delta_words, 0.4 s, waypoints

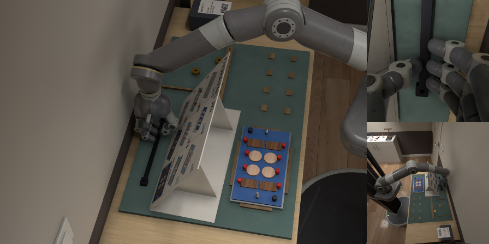R -145 1450 1120, 2 100 0, -98 2 21, 5, tips 0 -21 175, 30 9 178, 0 8 178, -30 9 177. Base. Camera 1487, -3 78 62, 100 4 0

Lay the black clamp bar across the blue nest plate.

R right 3 away 16 tipaway 0 close 5t500504499i500497499m500497499r500499500 B500500500
